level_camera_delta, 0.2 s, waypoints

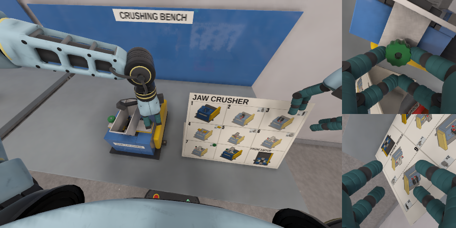R 355 235 173, 1 100 0, -42 0 91, 36, tips 19 -26 131, 19 26 131, -19 26 131, -19 -26 131. L -72 365 246, 0 100 0, -29 0 96, 21, tips 18 18 130, 19 -20 131, -19 -6 126, -19 4 126. Camera 549, 0 80 61, 100 0 0

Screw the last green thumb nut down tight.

R500500500500500500501t500500501i500500500m500500500r500501500 L501499492500547500485t500484494i500526489m500510495r500490495
